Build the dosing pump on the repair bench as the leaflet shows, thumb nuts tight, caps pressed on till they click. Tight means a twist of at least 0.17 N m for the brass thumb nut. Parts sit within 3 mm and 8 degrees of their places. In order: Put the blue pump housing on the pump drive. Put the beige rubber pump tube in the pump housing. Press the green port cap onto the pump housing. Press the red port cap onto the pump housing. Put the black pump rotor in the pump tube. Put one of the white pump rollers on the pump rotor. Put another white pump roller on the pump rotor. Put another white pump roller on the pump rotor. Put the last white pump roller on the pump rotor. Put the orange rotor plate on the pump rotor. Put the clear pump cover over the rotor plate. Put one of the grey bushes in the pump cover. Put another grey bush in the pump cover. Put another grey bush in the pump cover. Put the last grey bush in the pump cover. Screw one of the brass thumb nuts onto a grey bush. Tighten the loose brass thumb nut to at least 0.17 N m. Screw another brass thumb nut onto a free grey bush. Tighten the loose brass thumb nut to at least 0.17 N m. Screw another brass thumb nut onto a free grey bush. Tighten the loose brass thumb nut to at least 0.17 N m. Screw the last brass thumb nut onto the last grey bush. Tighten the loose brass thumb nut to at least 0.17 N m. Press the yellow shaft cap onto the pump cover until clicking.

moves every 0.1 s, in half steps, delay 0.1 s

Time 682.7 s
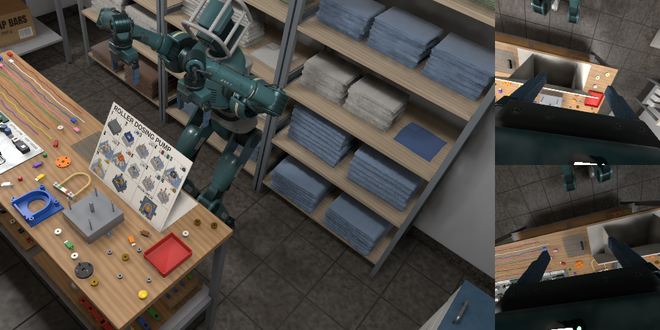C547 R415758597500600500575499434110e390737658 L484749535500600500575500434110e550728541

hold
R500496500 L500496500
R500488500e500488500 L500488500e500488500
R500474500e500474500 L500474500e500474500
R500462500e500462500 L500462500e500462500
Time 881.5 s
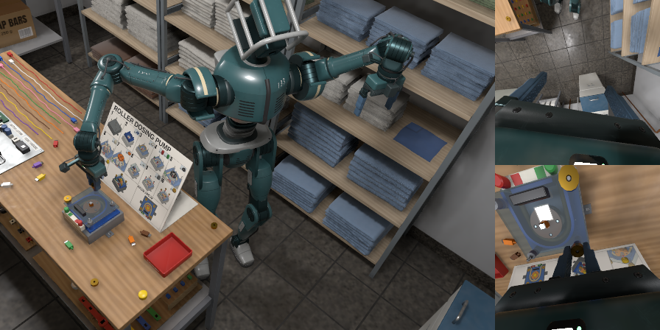C547 R402810503501600500441500581022e410736575 L624708515500600500591500541110e647687577

R500500500500622502500
R500500500500622502500e502516502
R498500500500622502500
R498498500498622500500e503514506
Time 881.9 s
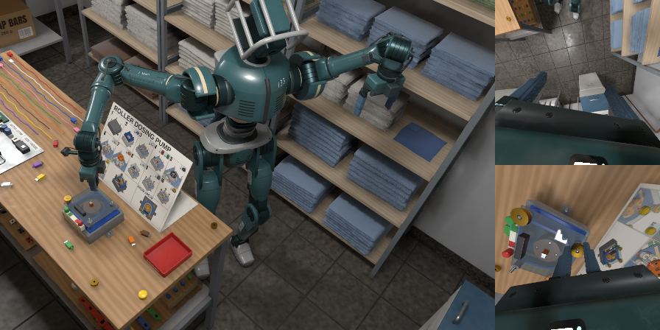C547 R402810503500600500524500597022e410738575 L624708515500600500591500541110e647687577

R498498500498622500500
R498498500500622502500e502516500
R498498500500614502500
R498498500500574502500
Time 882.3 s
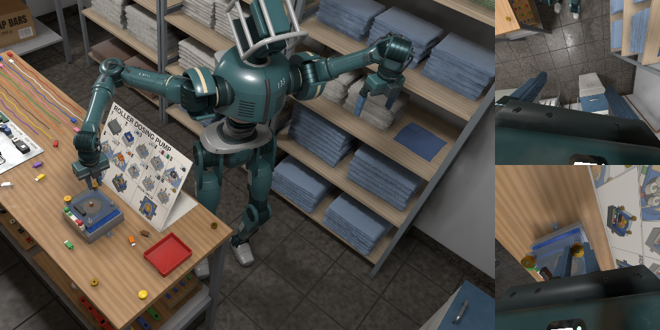C547 R402810503500600500590500544022e411741576 L624708515500600500591500541110e647687577

R498498500500522500515
R498498500500458500510e500500500
R500500500500406500500
R502502500500382500500e498490498
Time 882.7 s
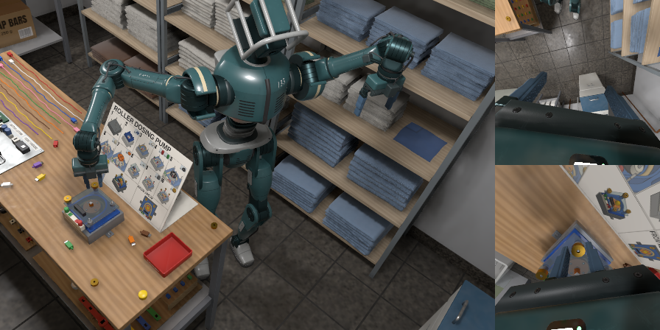C547 R402810503501600500590499544032e411741576 L624708515500600500591500541110e647687577

R502500500500378500500
R500500500500378500500e498488498
R500500500500378500500
R500500500500380500500e499490496
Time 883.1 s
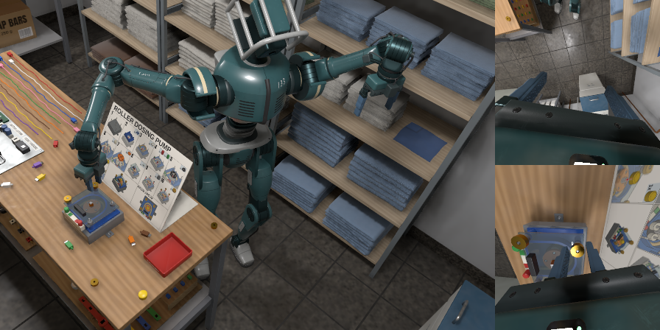C547 R402810503500600500524500597032e410738575 L624708515500600500591500541110e647687577

R500500500500380500500
R500500500500378500500e500494500
R500500500500378500500
R500500500500378500500e499492496
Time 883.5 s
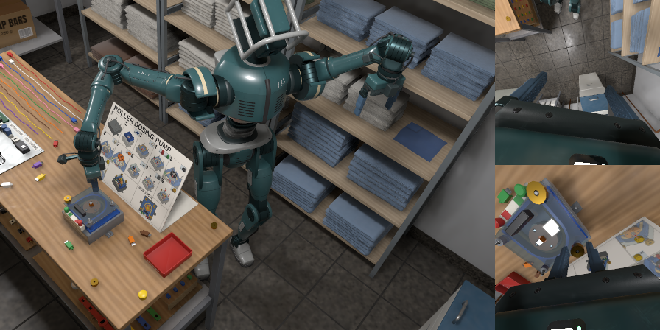C547 R402810503500600500441500581032e410735575 L624708515500600500591500541110e647687577

R500502500500380500500
R500500500500380500500e498494498
R500498500500378500500
R500500500500378500500e500496500
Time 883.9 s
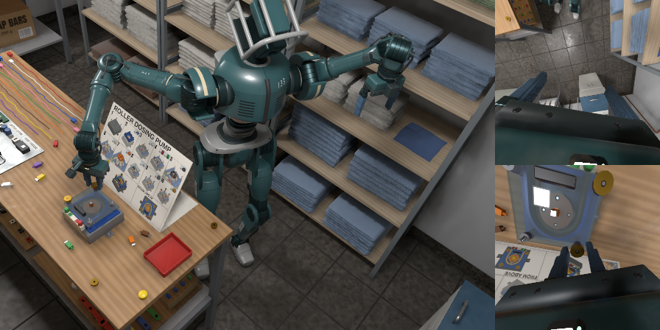C547 R402810503500600500400500507032e410733574 L624708515500600500591500541110e647687577

R500500500500378500500
R500500500502378500500e499496496
R500500500502378500500
R500500500500380498500e500498500
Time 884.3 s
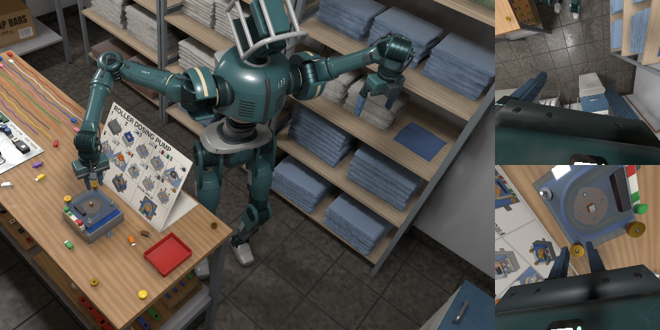C547 R402810503500600500431500428032e410732573 L624708515500600500591500541110e647687577

R500500500500380498500
R500500500500378500500e500494500
R500500500500378500500e500498500
R500500500500378500500
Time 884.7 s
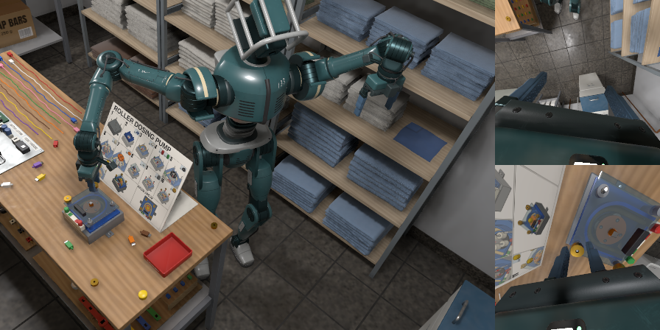C547 R402810503500600500511500401032e410731573 L624708515500600500591500541110e647687577

R500500500500380500500e500494500
R502500500502378500500
R500500500502386500481e499498496
R500500500500424500500
